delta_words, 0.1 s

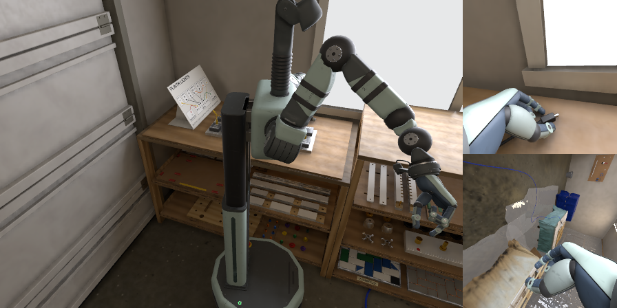R 422 544 455, -50 64 -59, 82 14 -55, 11, tips 12 22 104, 13 56 105, 5 37 62, -8 34 55. L 498 972 1725, 63 75 19, 28 0 -96, 11, tips 14 -23 105, 13 -56 105, 5 -36 62, -8 -34 55. Base. Camera 996, -2 58 81, 100 3 0

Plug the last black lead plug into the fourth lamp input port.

R right 1 away 1 open 1t499500500i500500500m500501500r499500499 L right 1 down 2 near 1 tipaway 0 close 3t498496500i500503500m500500500r500500499 B500500500
